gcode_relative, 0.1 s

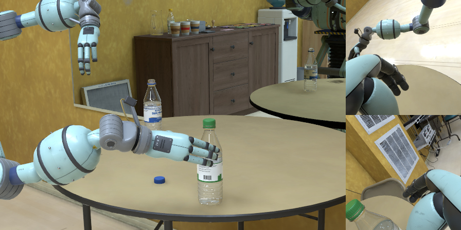R 313 -787 906, 90 15 -42, 15 -99 -3, 91, tips 15 -6 124, 21 100 126, 4 99 126, -12 94 122. L 449 -216 1034, 0 0 -100, 69 73 0, 50, tips 15 -15 125, 24 -79 125, 6 -80 125, -10 -40 66. Camera -678 -1660 1294, 71 67 -22, 68 -73 -3

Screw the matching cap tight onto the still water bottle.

T1 G91 G1 X0.0 Y0.0 Z0.0 A0.0 B0.0 C0.0 S96.0
T1 M100 (thumb) -0.1 -2.2 0.0
T1 M100 (index) 1.2 0.8 0.0
T1 M100 (middle) 1.2 2.9 0.0
T1 M100 (ring) 1.0 -11.1 -25.1
T2 G91 G1 X0.0 Y0.0 Z0.0 A0.0 B0.0 C0.0 S49.9
